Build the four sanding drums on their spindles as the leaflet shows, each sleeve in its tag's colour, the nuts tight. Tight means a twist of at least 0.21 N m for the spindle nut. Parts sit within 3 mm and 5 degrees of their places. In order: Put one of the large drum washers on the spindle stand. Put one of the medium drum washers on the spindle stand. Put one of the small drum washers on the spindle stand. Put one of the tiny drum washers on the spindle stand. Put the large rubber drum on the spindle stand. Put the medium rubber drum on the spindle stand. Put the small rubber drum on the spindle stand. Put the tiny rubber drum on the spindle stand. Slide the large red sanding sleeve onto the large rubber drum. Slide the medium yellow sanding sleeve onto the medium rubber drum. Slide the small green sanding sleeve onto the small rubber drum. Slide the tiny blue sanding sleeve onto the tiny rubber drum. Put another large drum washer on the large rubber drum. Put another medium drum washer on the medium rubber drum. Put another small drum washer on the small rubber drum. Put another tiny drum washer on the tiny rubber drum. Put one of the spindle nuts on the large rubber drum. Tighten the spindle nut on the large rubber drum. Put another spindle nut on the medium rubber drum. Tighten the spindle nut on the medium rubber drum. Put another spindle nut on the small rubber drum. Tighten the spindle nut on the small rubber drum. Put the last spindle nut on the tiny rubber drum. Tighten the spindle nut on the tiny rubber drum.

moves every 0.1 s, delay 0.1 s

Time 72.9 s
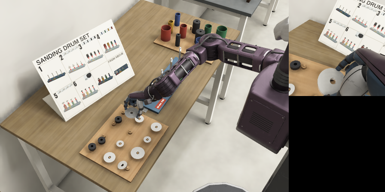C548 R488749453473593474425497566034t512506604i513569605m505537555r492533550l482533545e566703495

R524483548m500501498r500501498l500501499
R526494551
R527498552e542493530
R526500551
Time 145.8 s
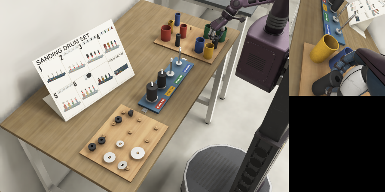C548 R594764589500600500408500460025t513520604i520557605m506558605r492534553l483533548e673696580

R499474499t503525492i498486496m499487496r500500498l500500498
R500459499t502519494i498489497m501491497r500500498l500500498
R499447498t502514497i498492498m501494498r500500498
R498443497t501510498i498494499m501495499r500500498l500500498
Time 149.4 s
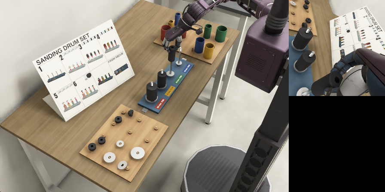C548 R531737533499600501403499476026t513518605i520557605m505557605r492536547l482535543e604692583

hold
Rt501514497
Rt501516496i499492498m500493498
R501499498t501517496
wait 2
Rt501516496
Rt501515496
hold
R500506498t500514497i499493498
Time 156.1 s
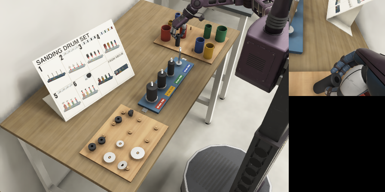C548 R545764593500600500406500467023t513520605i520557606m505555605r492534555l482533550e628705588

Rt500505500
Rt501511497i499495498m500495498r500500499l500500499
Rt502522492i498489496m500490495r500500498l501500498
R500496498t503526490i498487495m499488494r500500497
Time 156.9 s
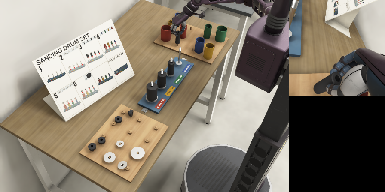C548 R545758594500600500405500467017t513525604i520554605m504554605r492534552l483533547e629703589

R500447497t502519493i498489496m501490496r500500498l500500498
R500447492500501500500t501516495i498491497m500491497r500500498e503474503
R500451482500502500500t501514495i498492497m499493497r500500498l500500498
R499461468500505500500t501514496r500501498
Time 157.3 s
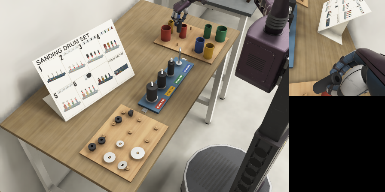C548 R545738592500600500405500468017t512524604i521553605m505554605r492533550l482533545e631694590

R499474456500508500500t501513496i498493498l500501499
R499487448500510500500t502517494i498491497m500492496l500501499
R498494445499511500500t503523491i498489496m500490495r499501499
R498499445499511500500t503526490i498487495m500488495l500501499
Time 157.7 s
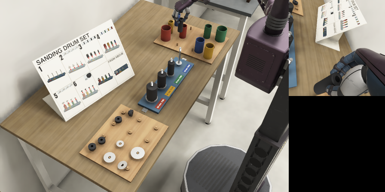C548 R544728574500600501402500479017t512524604i520553605m504553605r492534548l482534544e632687590

R498502448499511500500t503527489i498485495m500487494
R499505457499509500500t503528488i498485494m500486494r500501499
R499508469l500501500
R500509482t503525490i498487495m500487494
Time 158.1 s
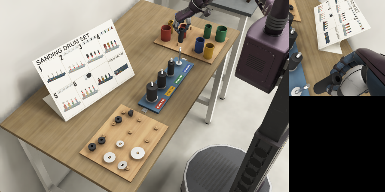C548 R543729556500600500400500493017t512524604i520553605m505553605r491535547l482535543e627685589

R500505492t503523491i498488496m500488495r500501500
Rt503521492i499489496m500490495
Rt502519494i499490497m500491496
Rt502517494i499491497
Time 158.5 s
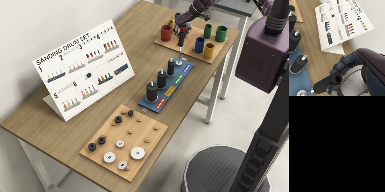C548 R544731553500600500400500493017t512524604i520553605m505553605r492536547l482535543e625686589

R500500498t502515496i498492498m500492497
R500504498500501501500t502514496i498493498m500493497
R501508498501501502500t502515495i498492497m500492497
R501509498t502516495
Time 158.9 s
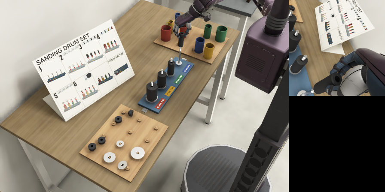C548 R544733552499600500400499493018t512523604i520553605m505553605r492536547l482535543e625687589

R501508499t502519494i498490497m500491496
R500507499t503524491i498488496m500488495
R500506499t503527489i498486495m499487494
hold
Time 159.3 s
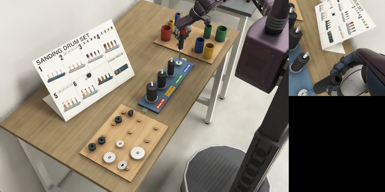C548 R544736553498600500400498494017t512524604i520553605m505553605r492536547l482535543e625689589

R500501498
Rt503524490i498487495
Rt503522492i498488496m501489495
Rt503520493i498489496m501490495
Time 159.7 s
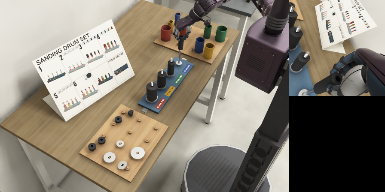C548 R544737552498600500400498494016t512524604i520553605m504553605r492536547l482535543e625690589

R500506499t502518494i498490497m501491496
R500518499t502516495i498491497m500492497e501508500
R500530499t502515495i498492497e501514500
R500537499t502514495m500493497e500519499
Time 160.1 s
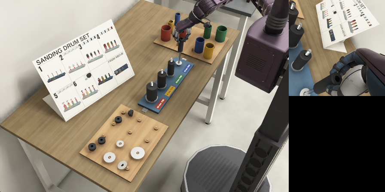C548 R544741553498600500400498494017t512524604i521553605m505553605r492536547l482535543e625691589

R500538499e499522498
R500533498t502520494i498490497m500490496e500520498
R500526498t503526489i498487495m499487494e500516498
R500518498t503528489i498486495e501510499
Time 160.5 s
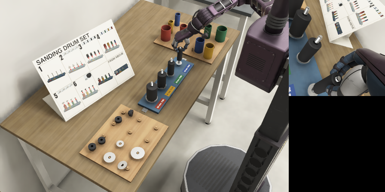C548 R544756553498600500400498494017t512524604i520553605m505553605r492536547l482535543e624699589

R500510499
R500504499i497486495m500486494
Rt504526489m501487494
Rt503523491i497488496m501488495
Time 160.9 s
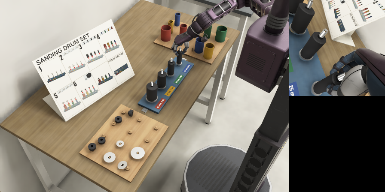C548 R544759553498600500400498494016t512524604i520553605m504553605r492536547l482535543e624702588

Rt503521492i498489496m501490495
Rt502515495i499492497m500493497
Rt501505499i500497499m500497499
Rt500499500i500501500m499501500
Rt500497500i500503500m499503500
Rt500496500i499505500m500505500
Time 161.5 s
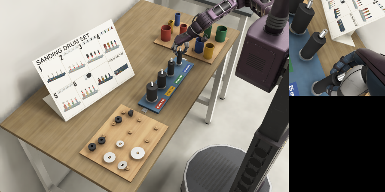C548 R544759553498600500400498494020t512522604i520554605m505555605r492536547l482535543e624702588

Rt500484500i500517500m500517500r500498502l501498502
Rt500478500i500522500m501522500r500499502l500499502
Rt500482500r500498505l500499503
Rt501491500r500500504l500499502
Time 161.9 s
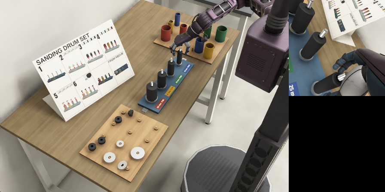C548 R544759553498600500400498494055t512506604i520573605m505573605r492535549l482534545e624702588

Rm500502500r500499503l501498503
R500497499r500500502l501499503
R500486499r500500502l501499502
R499473500r500500502
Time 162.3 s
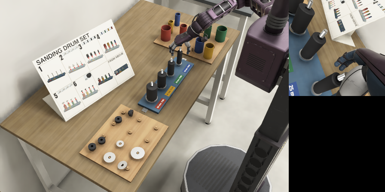C548 R544759553498600500400498494065t513500604i520578605m505578605r492534553l482532548e624702588

R498461506r500500502l500500501
R496458515
R492470532500501500500
R487485545500502499500l500500501
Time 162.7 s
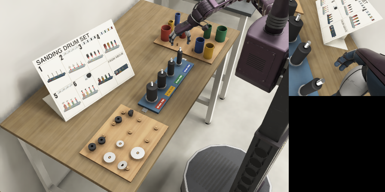C548 R543744557498600501400498494065t513500604i520578605m505578605r492534555l482532549e626694589

R485495554500503499500
R485498555500503499500
R486500554500503500500
R486500553500503500500e488498499
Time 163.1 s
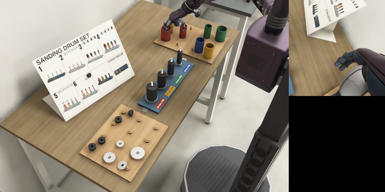C548 R537742579499600500400499497065t513500604i520578605m505578605r492534555l482532550e627691589

R486502553501503500500
R485506553501503499500
R488518545
R490530535501501500500
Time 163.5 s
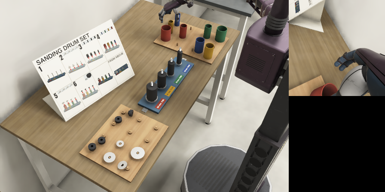C548 R531744601500600499400500501065t513500604i520578605m505578605r492534555l482532550e620692589

R495532520
R498527508
R500515500
hold
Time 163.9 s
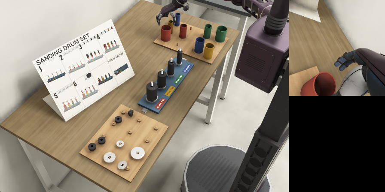C548 R529755609500600500400500502065t513500604i520578605m505578605r492534555l482532550e614700586

hold
hold
R500508499
R500517499
R500521499
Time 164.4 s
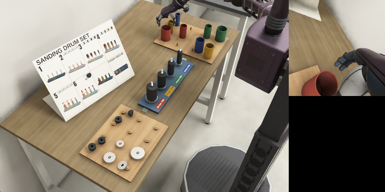C548 R530757609500600500400500502065t513500604i520578605m505578605r492534555l482532550e613701586

R500519499
R500511498
R500504498
hold
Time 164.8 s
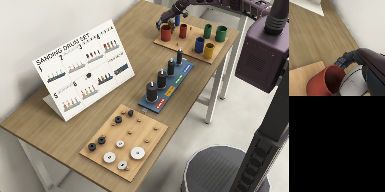C548 R529764609500600500400500502065t513500604i520578605m505578605r492534555l482532550e612706585

hold
Rt500505500i500493500m500495500
hold
Rt500505500i500494500m500495500
Rt499505500i500496500m500495500
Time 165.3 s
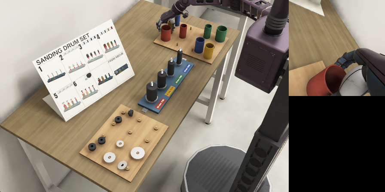C548 R529765609500600500400500502058t513504604i520573605m505574605r492534555l482532550e612706585

Rt499505500m500495500
Rt500505500i499497500m500498500
Rt501512499i499493500m500496499r500500498l500501498
Rt501519498i499490499m500492498l501500498
R500498499t501520498r500500497
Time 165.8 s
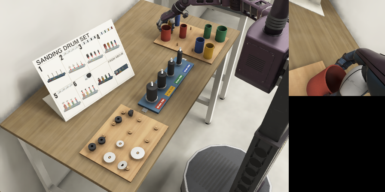C548 R529765609500600500400500502050t513508604i520570605m505570605r492534555l482533549e612706585

R500491499t501521497i499487499m500490498l501500498
R500481499t501519497i499488499r500500498e501486503
R500466498t501516498i499490499m500491499r500500498l500500498e504478505
R500454498t501513499i499492500m500494500r500500498l500500498
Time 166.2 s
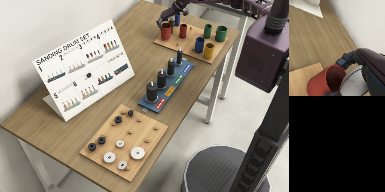C548 R529760609500600500400500502047t512509604i520568605m505569605r492534552l483533547e612703585

R500446497t501510500i499493500m500496500r500500498
R500443494t501508500i500495500m500497500r500500498l500501498
R497448481t501506500i500496500
R494456468500498500500t501509499i500495499r500501499
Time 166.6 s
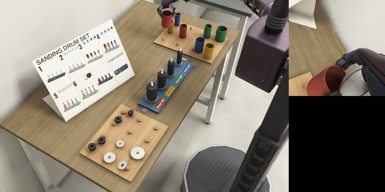C548 R529738607500600500400500502048t512508605i520568606m505569605r492534550l482533545e615693587

R492472455500496500500t502515498i499492499m500494499l500501500e502480500
R490486446500495499500t502522497i499489499m500491498r500501499
R490496442499494499500t502521497l500501499
R489499441499494500500t501517498i499490499m500492498r500501499
